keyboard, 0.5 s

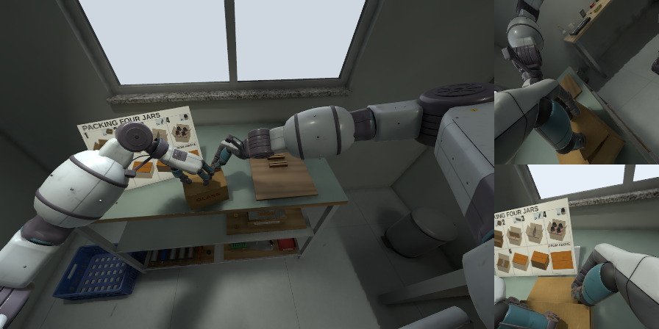R -134 529 503, -62 75 -23, -22 11 97, 0, tips 20 50 153, 25 64 155, 9 55 79. L -186 514 416, 4 98 19, -100 4 1, 40, tips 22 -27 153, 30 -88 155, 6 -88 154. Base. Head -14 46. Camera 1498, 0 72 70, 100 0 0

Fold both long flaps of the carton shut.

L> a3 f11 w6
